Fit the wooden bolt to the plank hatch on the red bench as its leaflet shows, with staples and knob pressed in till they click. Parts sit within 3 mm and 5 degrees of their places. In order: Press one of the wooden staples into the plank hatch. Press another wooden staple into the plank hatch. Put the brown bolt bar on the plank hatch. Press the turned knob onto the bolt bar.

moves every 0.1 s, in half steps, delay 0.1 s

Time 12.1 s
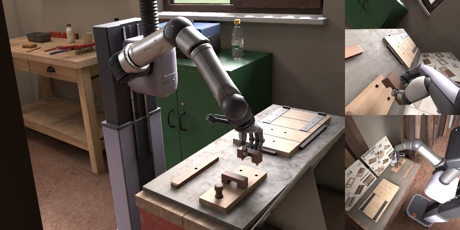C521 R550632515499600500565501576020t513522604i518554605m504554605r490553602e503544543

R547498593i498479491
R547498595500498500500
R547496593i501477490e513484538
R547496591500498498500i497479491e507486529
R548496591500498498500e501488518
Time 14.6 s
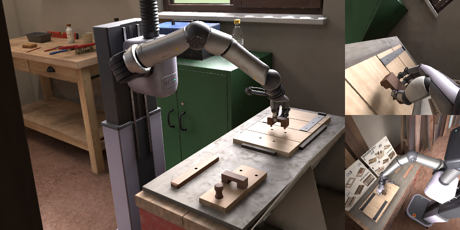C521 R590637587500600499562501579020t513521604i525553605m504554605r490554602e517551563

hold
hold
hold
R498502498500498500500
R500506498502496502500e502512487
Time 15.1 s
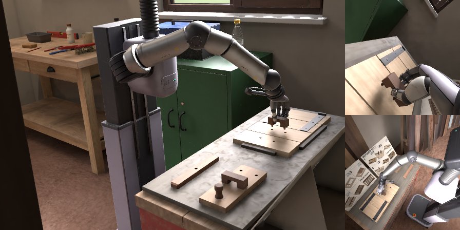C521 R590637587500600499561501579019t515522604i518555606m504553605r490551601e516551563

R500510498
R502510500504496501500
R500510500504496501500e501522484
R502508500504496501500
hold
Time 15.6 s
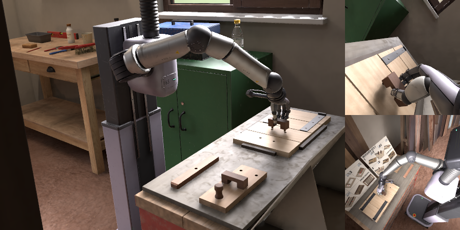C521 R590640587499600501559499581019t515522604i518555606m504553605r490551601e517554561

hold
hold
Rt503539480i498475489
hold
hold
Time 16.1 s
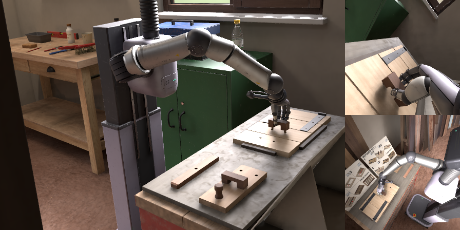C521 R590640587498600502559499581019t515522604i519555606m504553605r490551601e517556559

R498498502500502500500t500522493i498487496m500494498r500498500
Rt500501500i499500500m500499500r500499500
R498496502500504500500t500499500i500501500m500501500r500501500
R500496500500504500500t500499500i500501500m500502500r500502500
R500496500500506500500
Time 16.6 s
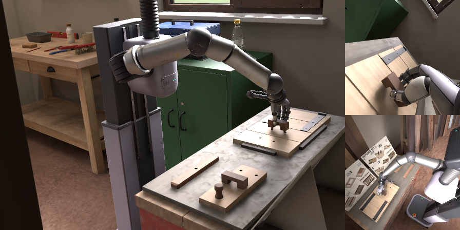C521 R590640587498600503560499580024t515519605i519557606m504554606r490552602e517556559

R498496500
Rt500501499
Rt498506499i499495499m500498499r500496500
Rt498512498i499492498m500496499
Rt500519495i499488496m500495498
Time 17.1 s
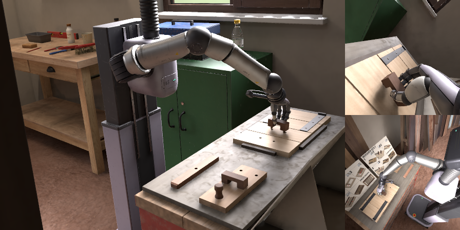C521 R590640587498600503562499579022t514520604i518555606m503554605r489552602e517555559

Rt501523493i499487496m500494498r500497499
Rt501520494i499489496m500496498
R500498502500498500500t500516496i499491497m500497499
R500498502497494496500t500514497i500492498
R500500502497492494500t500511497i500493498m500498499
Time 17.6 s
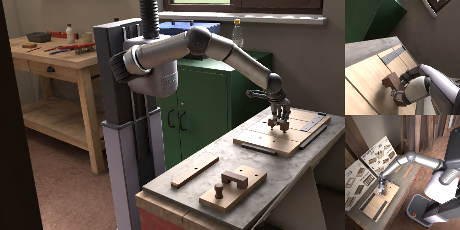C521 R590640587499600502561499579021t514520604i518555605m503553605r489551602e517555559

R498500502497490494500t500509498i500494499m500499500r501498499
R498500502497488494500t499507499i500495499
R498498502497488494500i500496499r500499500
R498498502497490494500t499507499m500499500
R498498502497494496500t499506499i499497499
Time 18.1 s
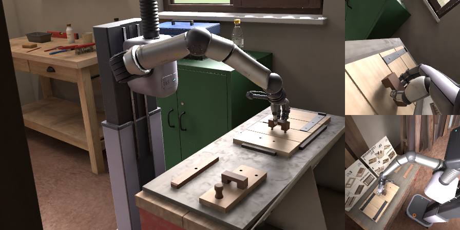C521 R590640587503600500554498584022t514519605i518555606m503554605r489552602e517555559

Rt500505499m500500499
Rt500504499i500498499
hold
Rt500507498i500496499m500499500
Rt500512498i500494499m500498500r500498499
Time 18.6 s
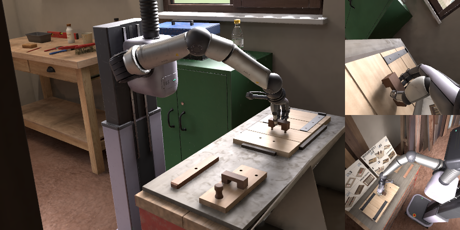C521 R590640587503600500553499585023t514519605i518556605m503554605r489551602e517555559

R498498502496500499500t501518495i499490497m500496499r501497499
R498500502492500499500t501520494i499488496m500495498r501496499
Rt501517495i499489497m501496499
R498500502t500515496i500491498m501497499r500497499
Rt499513497i500492498
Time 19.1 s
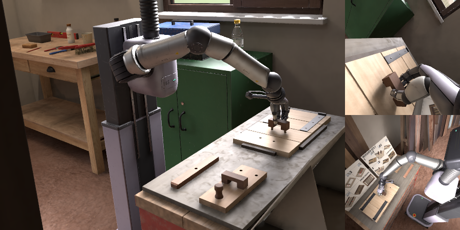C521 R590640587504600496553501585021t515521604i517556606m504554605r490551602e517554560

R498502500t499511497i500493498m500498499
R500504500t498509498i500494499m500499500
R498506500t498508498i500495499r500498499
R500506500t498507499
R498508500t498506499i500496499m500499500
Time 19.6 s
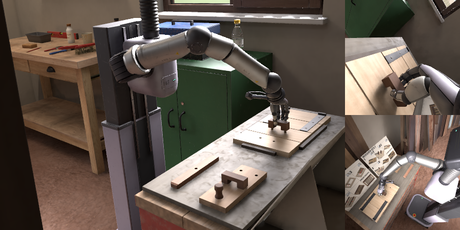C521 R590640587504600496553501585022t515520605i518556606m504554605r489551602e517555560

Rr500499500
Rt498506499
Rt498505499
Ri500497499
Rt499505499m500500499
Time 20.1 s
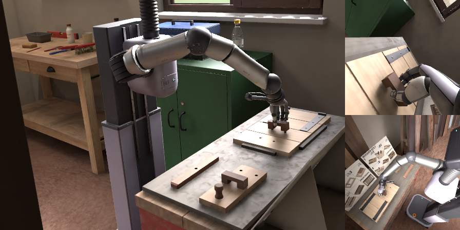C521 R590641587504600496553501584023t514519605i518555606m504554605r489551603e517555560

hold
Rt500507499i500496500m500499500r501498499
R500500500500500502500t500511498i500494499m500498500r501497499
R502502500t501513497i500493498m500497499
R502504500503500504500t500510497i500494498m500498499
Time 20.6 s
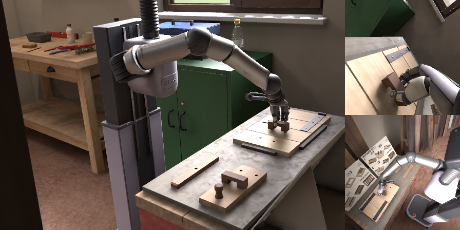C521 R590642587503600496553502585022t514520605i518555606m503554605r489551603e517556560

R502506500503500504500t500508499i499496499m500499500
R500506500t500507499
R500506500t500509498
R498506500t500508498i500496499r500498499
R498506500t500506498
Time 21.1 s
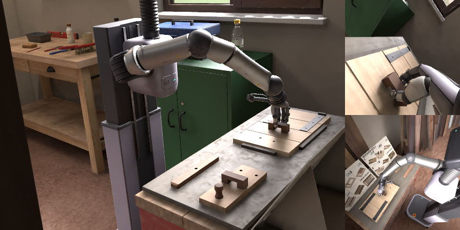C521 R590643587501600498553501585022t515520605i518555606m503554606r490551602e518557560

R500506500t500505499i500497499
Rr500499499
Rt500510498i500495499m500498499
R498504500t500514497i500492498m500497499r500498499
Rt500515497r500499500
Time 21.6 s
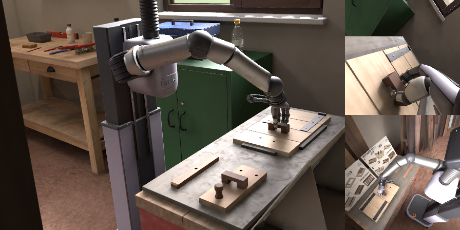C521 R590644587501600497553501585022t515520604i518555605m503554605r489551602e518558560

Rm500497499
Rt500512497
Rt500514497i499491498r501497499
Rt502527490i499484495m500493497r501496498
Rt504539481i499477491m500489495r501494498
Rt504539480i499476490
Rt503540479m501488495
Rr500494498
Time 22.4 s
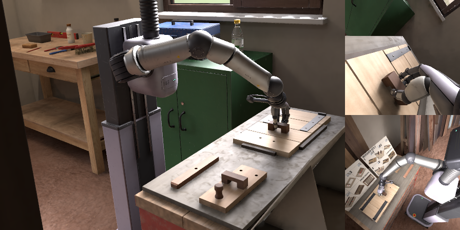C521 R590644587501600497553501585019t516522604i520555606m503553605r490551602e518558560

Ri498475489
R498504502
R498506502
R498506502
R498508502e501510492
R498510502
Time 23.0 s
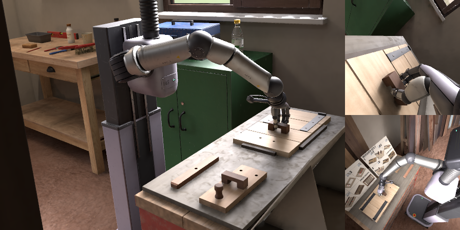C521 R590644587502600497553501585019t516522604i519555606m503553605r489551602e518559560

hold
R498512502
R498514502
R498516502
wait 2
R498510502
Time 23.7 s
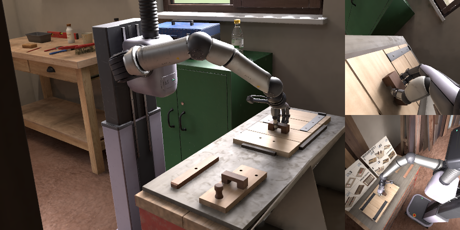C521 R590644587502600497554501584019t516522604i519555606m503553605r489551602e518559559

R496506503
R496502503
R496498503
R498494502
R498492502
hold
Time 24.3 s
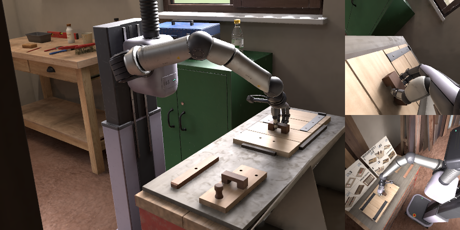C521 R590644587501600497553502585019t516522604i519555606m503553605r489551602e518559559

R498490502t501539480r501493497
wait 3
R498494502t500531487i498481493m501491496r501495498
R498498502t500511497i499493498m500497499r500498499
Rt500499500i500501500m500501500r500501500
Rt500498500i500502500m500502500r500502500
R498490502t500498500i500503500m500503500r500504500
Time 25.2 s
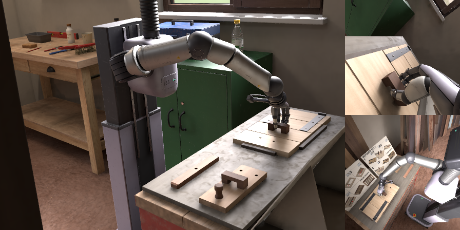C521 R590643587501600498553501585024t516519605i519557606m503554605r489552602e518558559

R499482504t500497500i500504500m500504500r500505500
R499470504t498490500i499511500m500511500r500511500
R499464504t497488500i499513500m500515500r500515500
R498456500t497491500
R498456498t498496500r500508500
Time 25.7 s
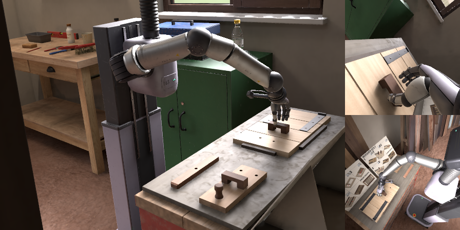C521 R590638587501600497553501585049t514508605i519570606m503569605r489568602e517555559

R498466498
Rt500501500i499500500
hold
hold
hold
R489490484
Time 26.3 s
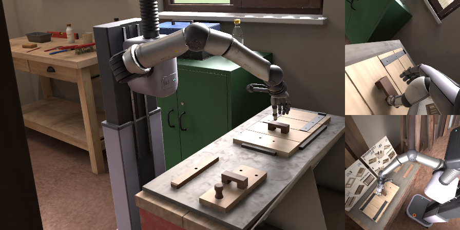C521 R590634587501600497553501585051t513508605i518571606m503571605r489571602e516552559

R478482465500502500500
R463474438
R451472417500504500500
R445480404500504502500
R442488401502506502500
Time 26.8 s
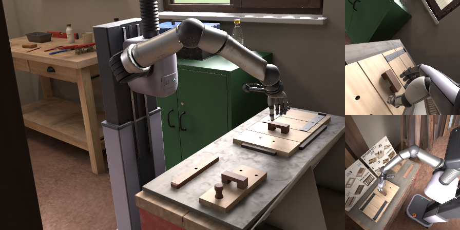C521 R584630577502600497555501584051t513508605i518571606m503571605r489571602e511548553

R440498401
R438500401500504502500
R436502404500504502500
R437500406500506502500
R434500404
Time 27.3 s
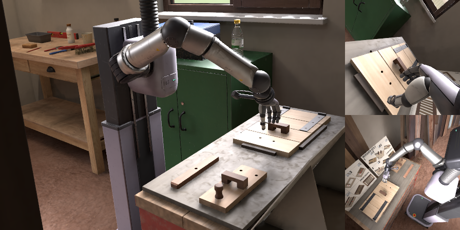C521 R571630554500600499558501582051t513508605i518571606m503571605r489571602e498544538

R436498400500504500500
R435496396500504500500
R437496395500504500500
R437498397500506502500
R440500399
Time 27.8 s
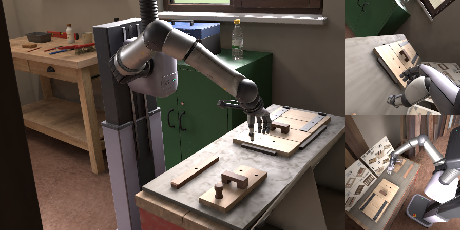C521 R559629535501600499560500580051t513508605i518571606m503571605r489571602e488544530

R438500401500506502500
R438500401
R438498403500506502500e459512475
R438500401
R438504403500504502500
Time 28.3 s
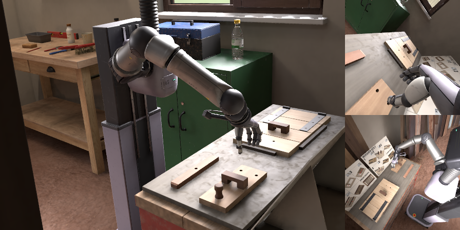C521 R545629513500600500563500578051t513508605i518571606m503571605r489571602e476547522

R439512407500504500500
R450522425
R464532447
R481538471
R492542487
